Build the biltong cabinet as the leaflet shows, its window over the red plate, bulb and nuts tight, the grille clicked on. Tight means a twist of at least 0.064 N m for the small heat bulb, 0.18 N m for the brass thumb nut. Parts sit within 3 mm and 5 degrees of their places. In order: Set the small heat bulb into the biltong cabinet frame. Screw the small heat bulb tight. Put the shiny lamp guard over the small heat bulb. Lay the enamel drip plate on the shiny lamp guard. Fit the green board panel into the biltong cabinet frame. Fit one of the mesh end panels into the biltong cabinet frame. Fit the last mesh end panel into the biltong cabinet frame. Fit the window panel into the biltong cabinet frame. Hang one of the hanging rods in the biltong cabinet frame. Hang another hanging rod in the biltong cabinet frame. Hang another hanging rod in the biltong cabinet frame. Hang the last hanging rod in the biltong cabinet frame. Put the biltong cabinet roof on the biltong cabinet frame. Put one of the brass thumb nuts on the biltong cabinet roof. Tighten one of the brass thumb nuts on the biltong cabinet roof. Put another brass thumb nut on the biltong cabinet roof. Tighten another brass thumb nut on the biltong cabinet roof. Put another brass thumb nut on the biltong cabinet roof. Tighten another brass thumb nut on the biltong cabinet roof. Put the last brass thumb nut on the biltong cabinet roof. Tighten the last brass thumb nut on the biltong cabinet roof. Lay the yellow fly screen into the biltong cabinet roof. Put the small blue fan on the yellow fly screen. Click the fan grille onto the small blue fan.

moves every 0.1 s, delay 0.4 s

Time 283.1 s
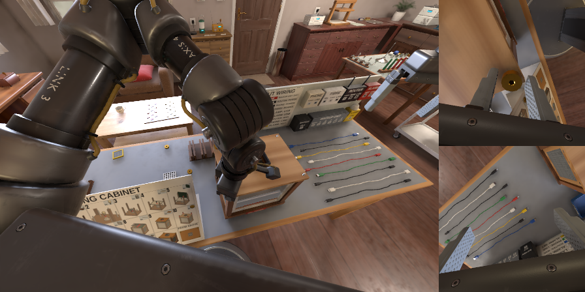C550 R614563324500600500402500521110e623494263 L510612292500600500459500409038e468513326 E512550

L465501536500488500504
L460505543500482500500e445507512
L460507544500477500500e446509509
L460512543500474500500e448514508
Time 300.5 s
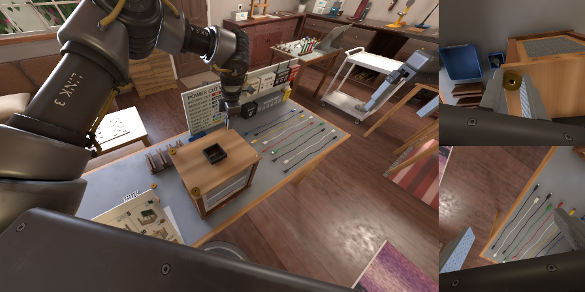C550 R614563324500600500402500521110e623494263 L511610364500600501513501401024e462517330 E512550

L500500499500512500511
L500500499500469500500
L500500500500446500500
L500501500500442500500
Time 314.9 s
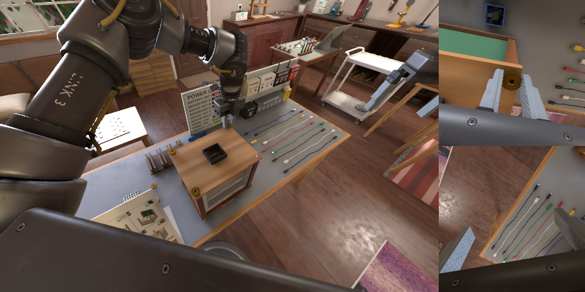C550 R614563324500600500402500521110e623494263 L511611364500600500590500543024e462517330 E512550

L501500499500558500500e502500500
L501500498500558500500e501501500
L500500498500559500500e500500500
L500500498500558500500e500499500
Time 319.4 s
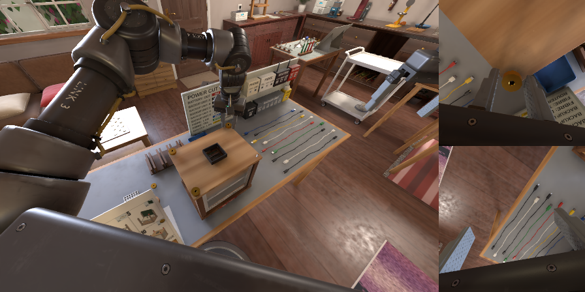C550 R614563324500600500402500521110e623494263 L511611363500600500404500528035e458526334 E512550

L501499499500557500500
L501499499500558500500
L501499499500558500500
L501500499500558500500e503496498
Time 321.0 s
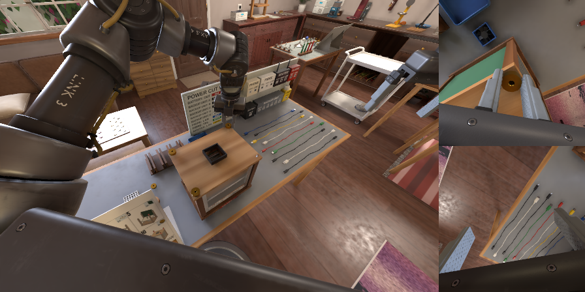C550 R614563324500600500402500521110e623494263 L511611364500600500596500472026e462518330 E512550

L499499498500557501500e500502501
L499499498500558500500e500501501
L499499498500557500500e501498499
L498499499500558500500e501498499
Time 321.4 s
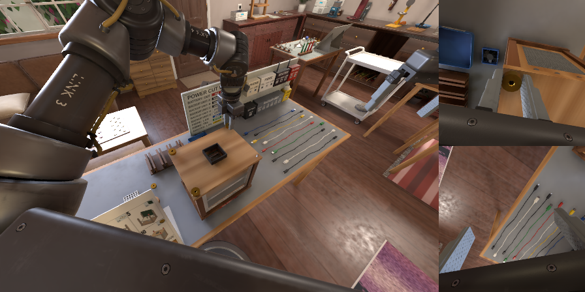C550 R614563324500600500402500521110e623495263 L511612364500600500543500410026e462518330 E512550

L498499499500558500500
L499499499500551500515
L499499499500513501509
L500499500500471500500
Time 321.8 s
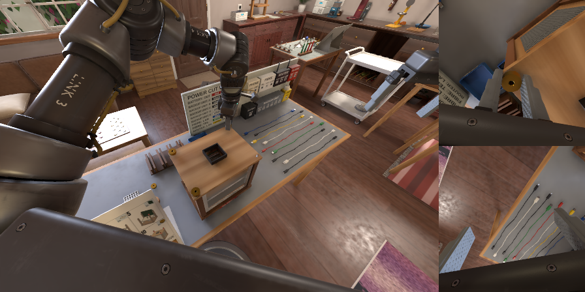C550 R614563324500600500402500521110e623494263 L512612364500600500462500407026e462518330 E512550

L500500501500449500500
L499501501500444500500
L499501501500444500500
L499500500500445500500
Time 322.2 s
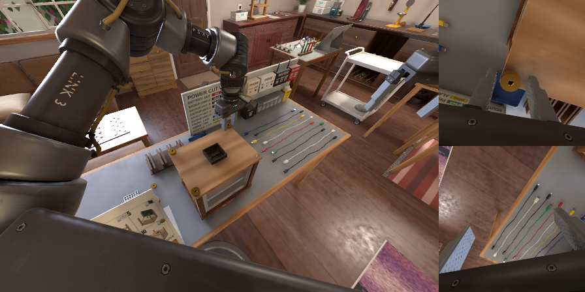C550 R614563324500600500402500521110e623494263 L512611363500600500428500431039e463516329 E512550

L500500500500445500500
L501500500500445500500
L500500500500444500500e499506503
L499500501500444501500
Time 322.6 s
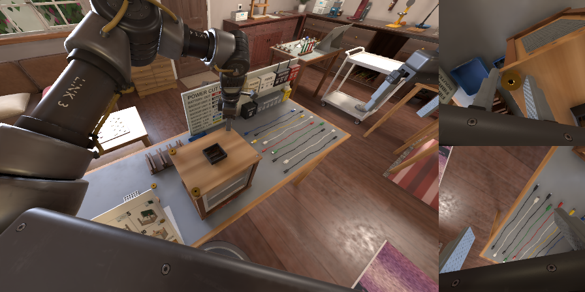C550 R614563324500600500402500521110e623494263 L511612364500600500499500400035e460521332 E512550

L499499500500445500500e500500500
L499500499500445500500e500498499
L499499499500445500500e500499500
L500499500500445500500e501499500
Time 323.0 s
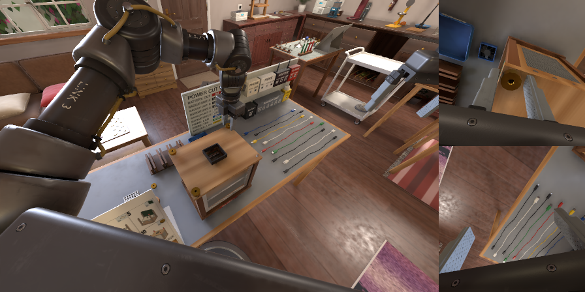C550 R614563324500600500402500521110e623495263 L511612364500600500572500430035e459526334 E512550

L500500500500445500500e500500500
L500500500500444500500e500500500
L500500499500445500500e500498499
L499499499500445500500
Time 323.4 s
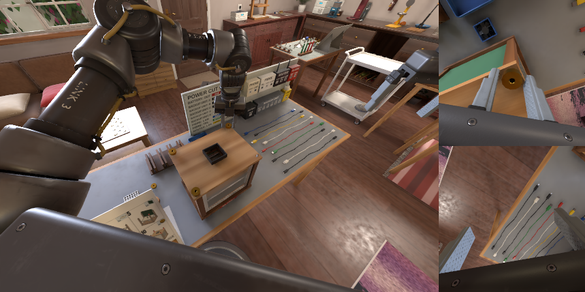C550 R614563324500600500402500521110e623495263 L511611364500600500600500502035e459526334 E512550

L500499499500445500500e500500500
L500500500500448500500
L500500500500467500500
L500500500500487500500
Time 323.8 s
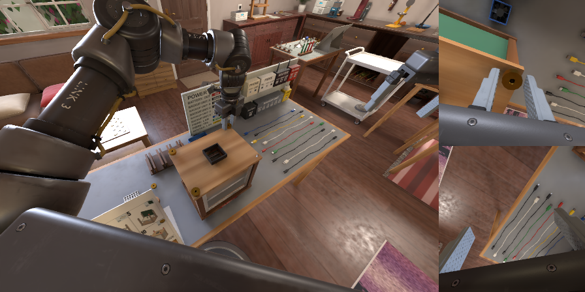C550 R614563324500600500402500521110e623494263 L511612364500600500568500574035e459525334 E512550

hold
hold
L500500499500523500478e502492497
L500500500500545500500
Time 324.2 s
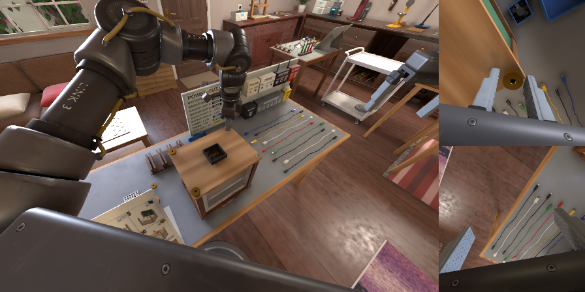C550 R614563324500600500402500521110e623495263 L511611364500600500515500599035e458527334 E512550

L500499500500554500500
L500500500500554500500
L499500499500555500500
L499500500500554500500e506486492
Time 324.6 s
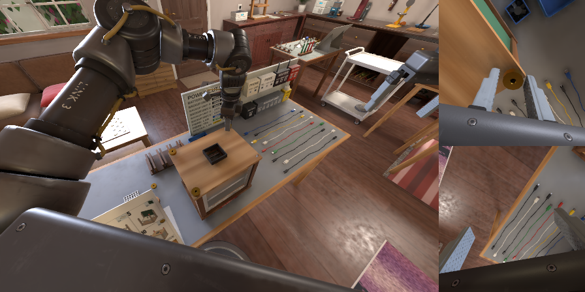C550 R614563324500600500402500521110e623495263 L511612363500600500534500594035e459526334 E512550

L500500500500555500500
L500500500500554500500e504494496
L501500500500554500500e500501501
L501500500500554500500
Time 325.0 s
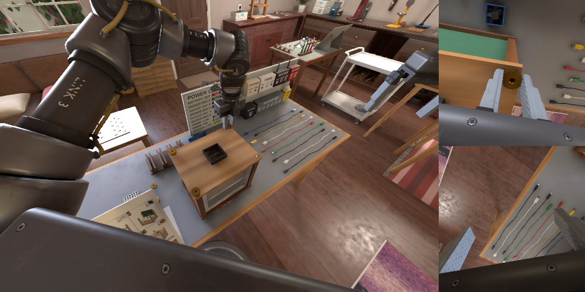C550 R614564324500600500402500521110e623495263 L511612364500600500591500542024e460522332 E512550

L501500500500554500500e501499499
L501500500500555500500e500503501
L501500500500554500500
L501500499500555500500e500500500
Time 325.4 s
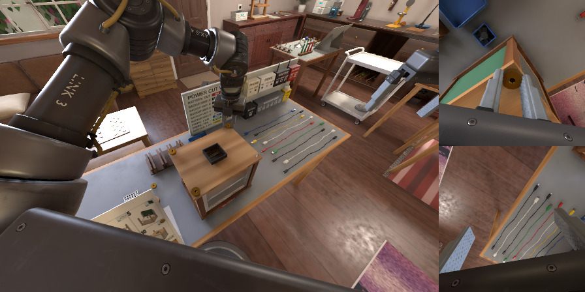C550 R614563324500600500402500521110e623495263 L511612364500600500594500465024e462518330 E512550

L501500499500555500500e499502501
L501500499500555499500
L501500499500554499500e499499500
L501500498500555500500e499502501
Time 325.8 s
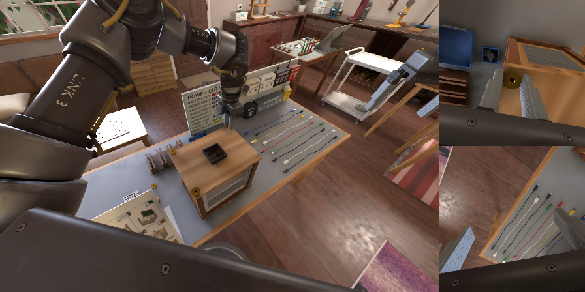C550 R614563324500600500402500521110e623495263 L511612364500600500542500409024e462518330 E512550

L501500498500554500500
L501500497500551500500
L501500497500533500500
hold
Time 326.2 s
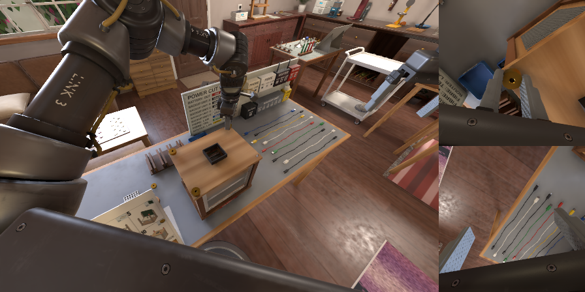C550 R614563324500600500402500521110e623494263 L511612364500600500465500406024e462517330 E512550

L501499497499502500500
hold
hold
L500499499500500500500
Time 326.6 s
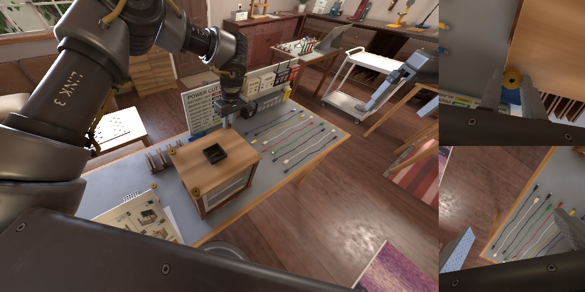C550 R614563324500600500402500521110e623494263 L511611364500600501419500441024e463515328 E512550

hold
hold
hold
L500500499500500500500
hold
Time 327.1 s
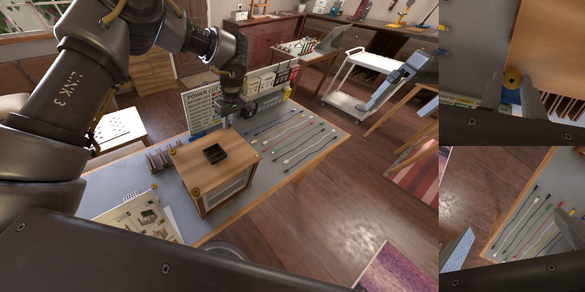C550 R614563324500600500402500521110e623494263 L511611364500600501418500442024e463515328 E512550

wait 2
L500500499500495500515
L501500498499475500511e494511507
L501500497499454500500
L501500498500443500500
L500499500500442500500
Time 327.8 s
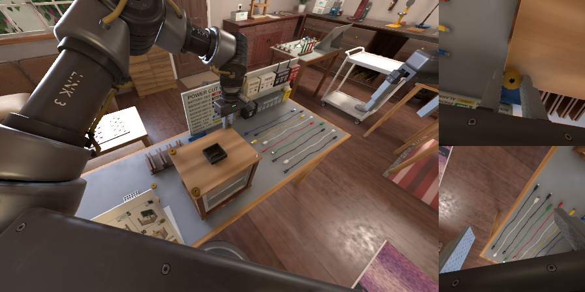C550 R614563324500600500402500521110e623494263 L511611364500600501418500443024e463515328 E512550

L500499500500443500500
L500500500500442500500
L500501500500442500500e498510504
L499501500500443500500
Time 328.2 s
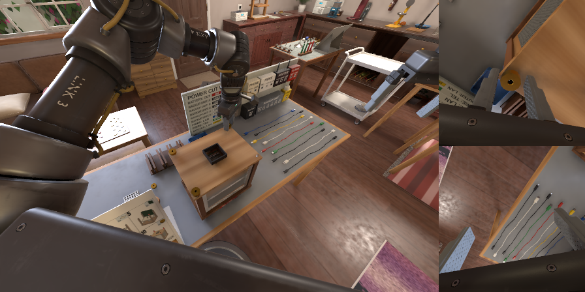C550 R614563324500600500402500521110e623495263 L511612363500600500460500408035e461520331 E512550

L499499501500442500500e500500500
L499499501500442500500e501497499
L500500500500442500500e501498499
L500500499500446500500e501500500
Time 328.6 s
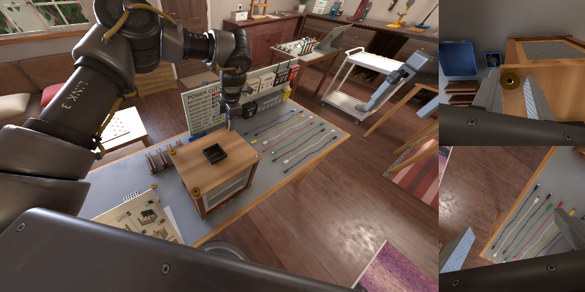C550 R614563324500600500402500521110e623495263 L511612363500600500541500409035e459525334 E512550

L500500500500465500500
L500500500500486500500
hold
hold
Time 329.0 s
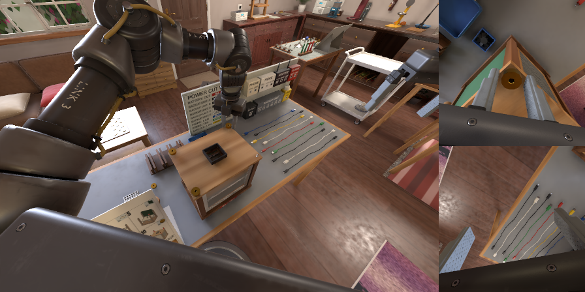C550 R614563324500600500402500521110e623494263 L511611364500600500595500469035e459525334 E512550

L500499500500523500478e503491496
L500499500500545500500
L500499499501555500500
L501500498500555500500
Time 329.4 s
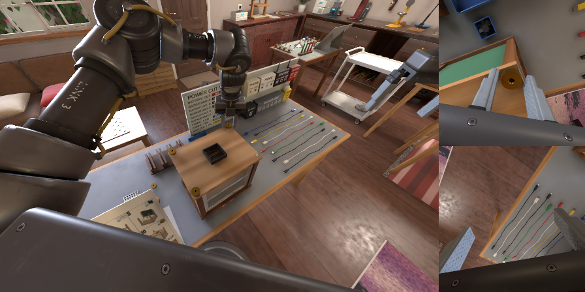C550 R614563324500600500402500521110e623494263 L511611364500600500600500500035e459526334 E512550

L501500498500555500500
L501500498500556500500
L501500498500556500500e504493496
L501501498500556500500e502499499
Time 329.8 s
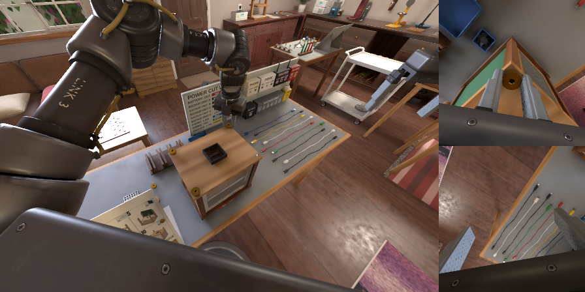C550 R614563324500600500402500521110e623494263 L511611364500600500587500451025e460522332 E512550

L501501498500556500500e500502501
L500500498500556500500e501500500
L500501498500556500500e501500500
L500501498500552500500
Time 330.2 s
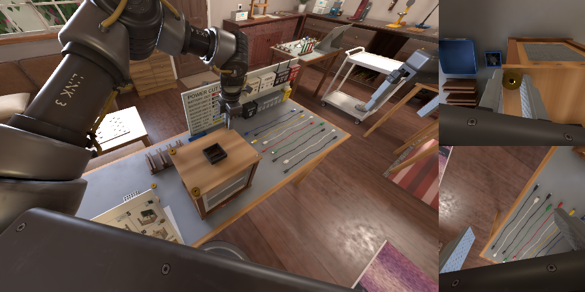C550 R614563324500600500402500521110e623494263 L511611364500600500526500403025e462518330 E512550

L500501499500534500500
hold
hold
hold
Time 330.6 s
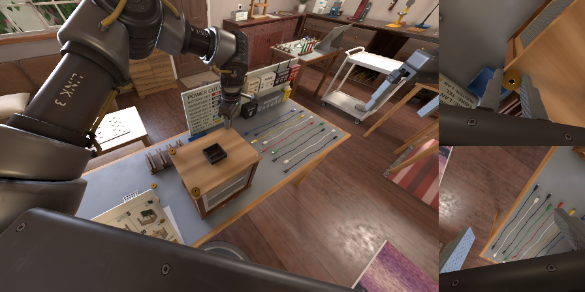C550 R614563324500600500402500521110e623494263 L511611364500600500448500414024e462517330 E512550

L500500500500500500500
hold
hold
hold
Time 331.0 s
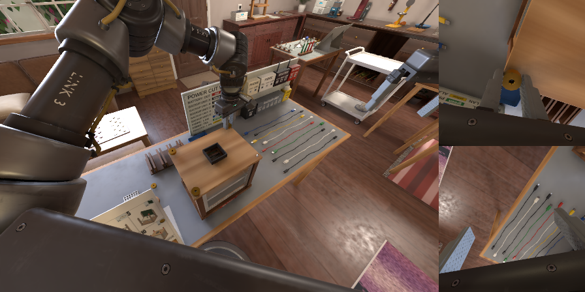C550 R614563324500600500402500521110e623494263 L511611364500600500425500434024e463516329 E512550

L500500499500476500514e495512507
L500500499500453500511
L500501499499443500500
L500501500500443500500
L500500499500442500500e498510505
L500499500500443500500
L500499500500443500500e498507503
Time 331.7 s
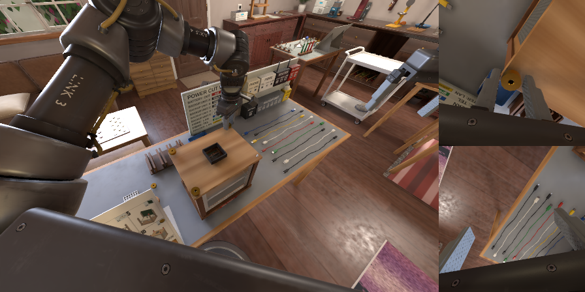C550 R614563324500600500402500521110e622494263 L511611363500600500450500413036e461519331 E512550

L499501500500443500500e499503501
L499500501500443500500
L499499500500443500500e500500500
L500499500500443500500e501497499
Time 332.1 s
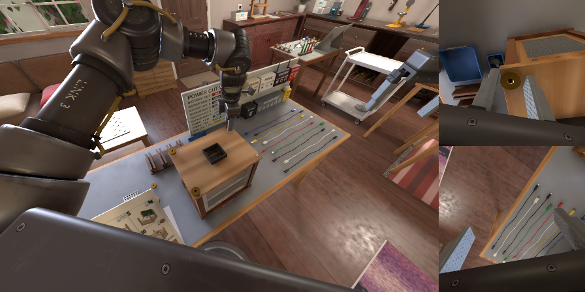C550 R614563324500600500402500521110e623494263 L511611364500600500530500405035e460524333 E512550

L500500499500447500500e500497499
L500500499500465500500
L499500500500487500500
hold
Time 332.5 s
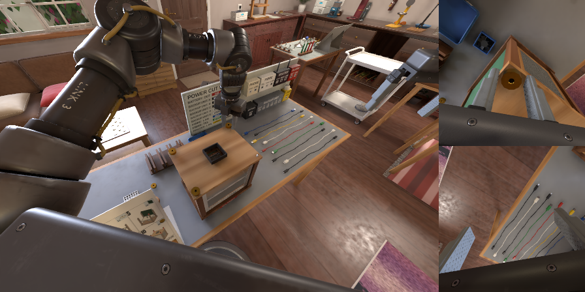C550 R614563324500600500402500521110e623494263 L511611364500600500591500458035e459526334 E512550

L500500500
hold
hold
hold
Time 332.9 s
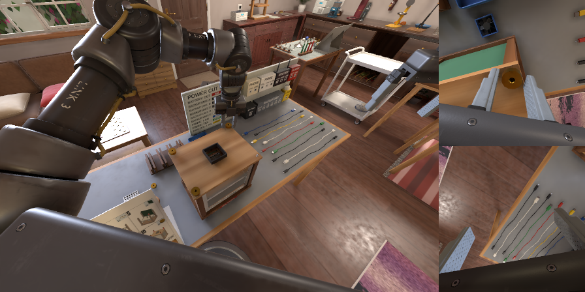C550 R614563324500600500402500521110e623494263 L511611364500600500600500508035e459525334 E512550

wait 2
L501500500500522500478
L501500500500544500500
L501500499500554500500
L501500499500556500500
L501500499500556500500
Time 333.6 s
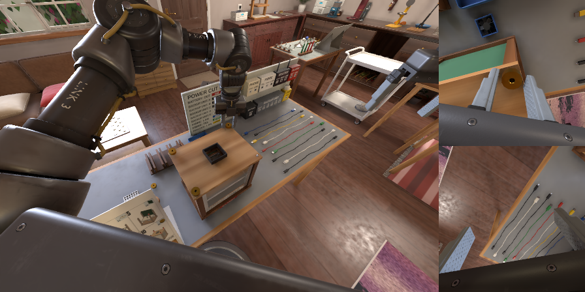C550 R614563324500600500402500521110e623494263 L511611364500600500600500508035e459525334 E512550

L501500499500555500500
L501500498500555500500
L502500498500556500500e503494497
L502500498500556500500e501498499
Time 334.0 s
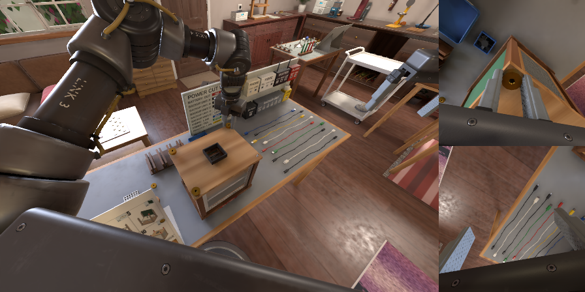C550 R614563324500600500402500521110e623494263 L511611364500600500581500441026e461522332 E512550

L502500498500553500500e499502501
L500499499500498500500e500500500
hold
hold
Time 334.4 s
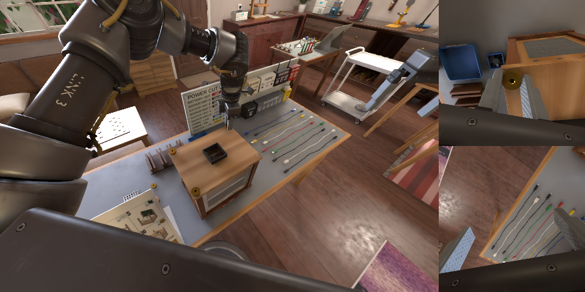C550 R614563324500600500402500521110e623494263 L511611364500600500514500401026e462518330 E512550

hold
hold
L499499499500505500500
L499499499500510500500
